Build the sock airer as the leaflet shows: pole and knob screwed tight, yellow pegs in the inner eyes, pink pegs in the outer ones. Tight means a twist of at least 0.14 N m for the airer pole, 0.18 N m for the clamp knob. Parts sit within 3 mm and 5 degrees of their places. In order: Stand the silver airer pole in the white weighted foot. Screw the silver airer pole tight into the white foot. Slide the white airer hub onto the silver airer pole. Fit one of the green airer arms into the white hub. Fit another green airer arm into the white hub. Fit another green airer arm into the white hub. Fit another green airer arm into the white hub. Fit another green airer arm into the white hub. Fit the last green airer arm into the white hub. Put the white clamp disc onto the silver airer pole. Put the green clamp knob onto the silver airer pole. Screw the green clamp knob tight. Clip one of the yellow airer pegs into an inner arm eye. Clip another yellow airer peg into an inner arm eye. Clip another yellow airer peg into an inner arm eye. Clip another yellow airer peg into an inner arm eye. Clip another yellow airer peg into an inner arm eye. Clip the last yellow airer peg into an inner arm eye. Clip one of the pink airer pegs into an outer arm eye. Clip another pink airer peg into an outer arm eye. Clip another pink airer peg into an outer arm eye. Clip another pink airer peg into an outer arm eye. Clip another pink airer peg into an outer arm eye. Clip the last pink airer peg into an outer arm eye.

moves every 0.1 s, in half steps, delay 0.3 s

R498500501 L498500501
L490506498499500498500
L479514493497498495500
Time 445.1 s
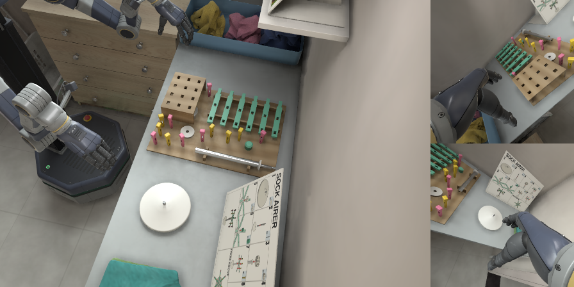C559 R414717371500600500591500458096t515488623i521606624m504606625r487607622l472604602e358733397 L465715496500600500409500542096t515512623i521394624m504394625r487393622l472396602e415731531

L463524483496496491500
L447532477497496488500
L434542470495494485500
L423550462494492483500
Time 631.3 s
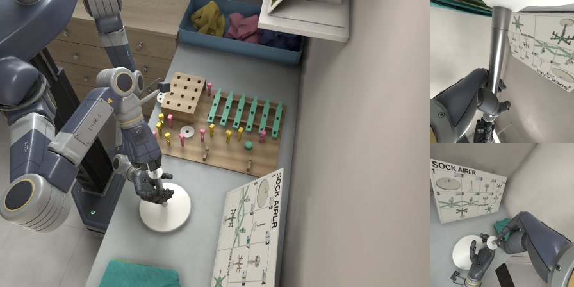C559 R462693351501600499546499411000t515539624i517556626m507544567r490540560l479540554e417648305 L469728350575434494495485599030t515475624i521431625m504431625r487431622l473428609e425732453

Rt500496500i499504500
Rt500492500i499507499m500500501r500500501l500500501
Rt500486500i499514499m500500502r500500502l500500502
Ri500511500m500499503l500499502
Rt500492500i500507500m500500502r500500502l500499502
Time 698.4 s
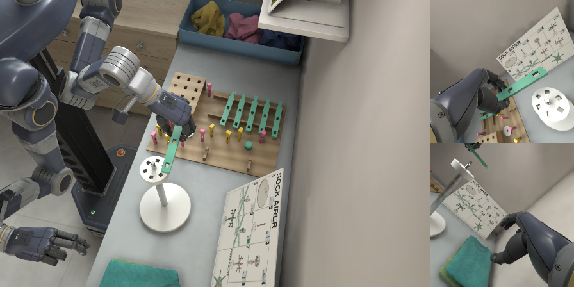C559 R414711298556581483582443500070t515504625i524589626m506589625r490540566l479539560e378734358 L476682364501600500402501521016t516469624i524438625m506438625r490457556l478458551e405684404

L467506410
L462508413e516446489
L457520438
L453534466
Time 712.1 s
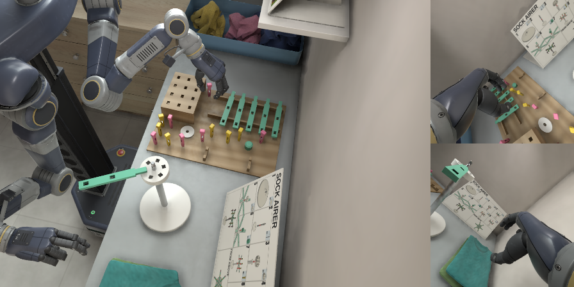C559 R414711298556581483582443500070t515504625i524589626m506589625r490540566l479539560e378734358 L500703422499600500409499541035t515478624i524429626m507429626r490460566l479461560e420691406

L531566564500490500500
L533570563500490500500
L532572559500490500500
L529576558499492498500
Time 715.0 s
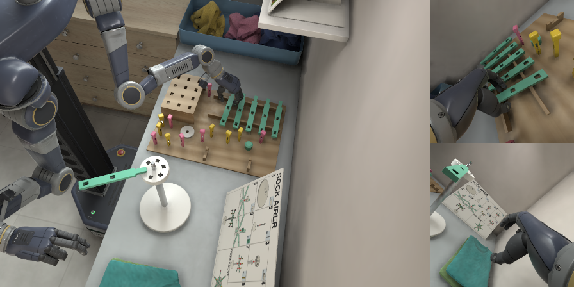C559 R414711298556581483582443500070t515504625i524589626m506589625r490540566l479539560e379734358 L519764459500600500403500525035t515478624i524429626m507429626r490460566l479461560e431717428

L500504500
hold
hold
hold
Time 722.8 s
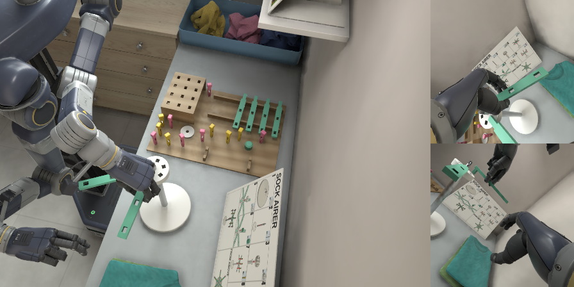C559 R414711298556581483582443500070t515504625i524589626m506589625r490540566l479539560e379734358 L456692328501600499404501529016t516470624i524439625m507439625r490457556l478458551e406678402

L499506504500498500500
L499506504498498501500
L500504506498498501500
L497504505t504478493
hold
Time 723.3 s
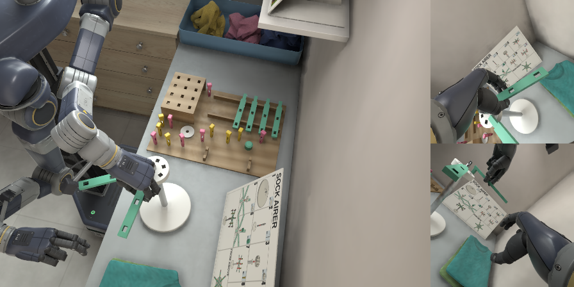C559 R414711298556581483582443500070t515504625i524589626m506589625r490540566l479539560e379734358 L456692329501600499404501529016t516470624i524439625m507439625r490457556l478458551e406678402

L499502502
hold
hold
L501502504498502499500
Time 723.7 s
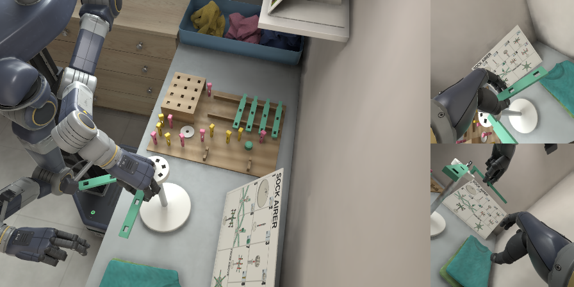C559 R414711298556581483582443500070t515504625i524589626m506589625r490540566l479539560e379734358 L456693329501600499404501528016t516470624i524439625m507439625r490457556l478458551e406679403

hold
L499502502498504499500
L497500503498504501500
L497502503498502501500
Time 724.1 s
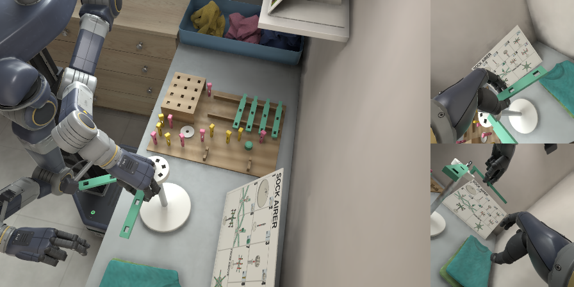C559 R414711298556581483582443500070t515504625i524589626m506589625r490540566l479539560e379734358 L456693329501600498404502528016t517470624i524439625m507439625r490457556l478458551e405680403

hold
Lt502479492
hold
hold
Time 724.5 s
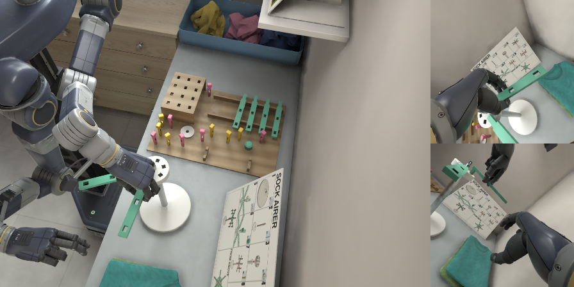C559 R414711298556581483582443500070t515504625i524589626m506589625r490540566l479539560e379734358 L456693329501600497405502530016t517470624i524439625m507439625r490457556l478458551e405681403

L501500504
hold
L501502504
L501504502
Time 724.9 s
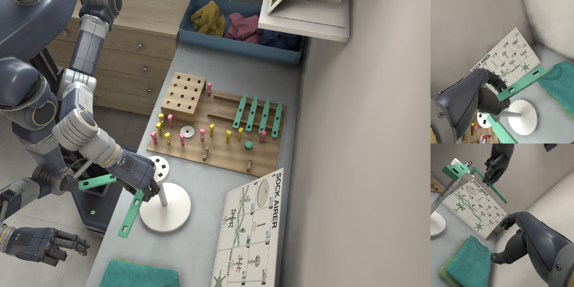C559 R414711298556581483582443500070t515504625i524589626m506589625r490540566l479539560e379734358 L456693329502600496405503530016t516470624i524439625m507439625r490457556l478458551e405681403

L499506502
L499508502
L499510502
L501512502t501479493
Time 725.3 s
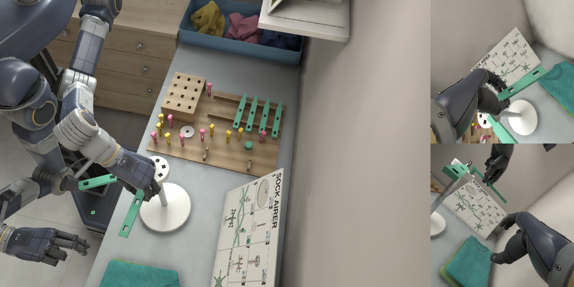C559 R414711298556581483582443500070t515504625i524589626m506589625r490540566l479539560e379734358 L456693329502600496405503530016t516470624i524439625m507439625r490457556l478458551e405682403

L501512502
L501512504
L501512504
L499500504
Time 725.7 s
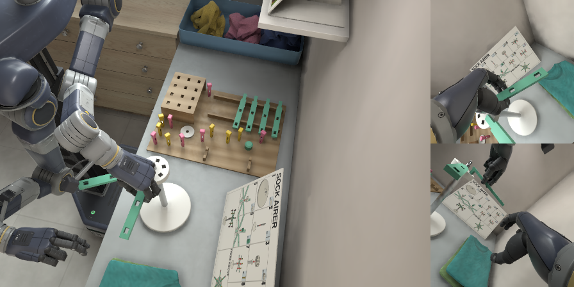C559 R414711298556581483582443500070t515504625i524589626m506589625r490540566l479539560e379734358 L456695329502600496405503530016t517470624i524439625m507439625r490457556l478458551e405683404

L501496504
L501498504m499508497
hold
hold
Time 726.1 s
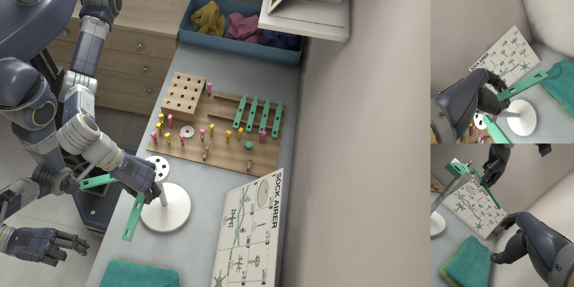C559 R414711298556581483582443500070t515504625i524589626m506589625r490540566l479539560e379734358 L456696329501600497405502530016t517470624i524439625m507439625r490457556l478458551e405683404

hold
L502500506496500501500t501475491i497514495m499510496
L500498508492500502500t502470488i497517494m499513495
L500496508490500503500t502469487
L500498506490500503500i497517493
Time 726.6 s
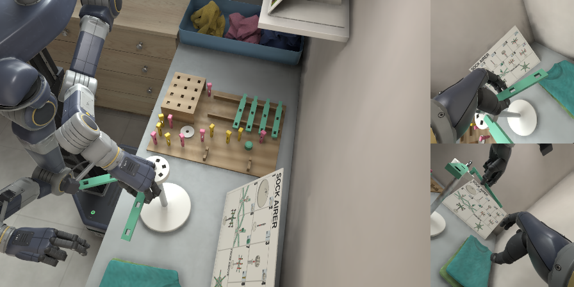C559 R414711298556581483582443500070t515504625i524589626m506589625r490540566l479539560e379734358 L456696329501600496405503530016t517470624i524439625m506439625r490457556l478458551e405683404

L500498506493500504500m499514494
L500498508493500504500
L500498508490500503500
L500500506490500503500
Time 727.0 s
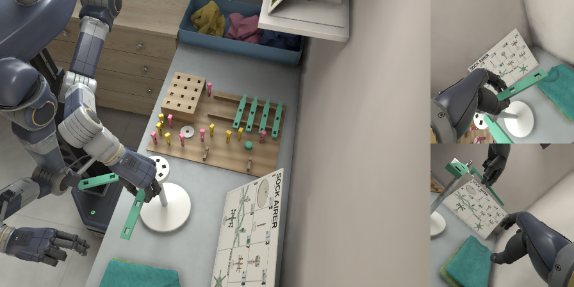C559 R414711298556581483582443500070t515504625i524589626m506589625r490540566l479539560e379734358 L456695329499599490405503530016t516470624i525439626m506439625r490457556l478458551e404685405

L502500506
hold
hold
hold
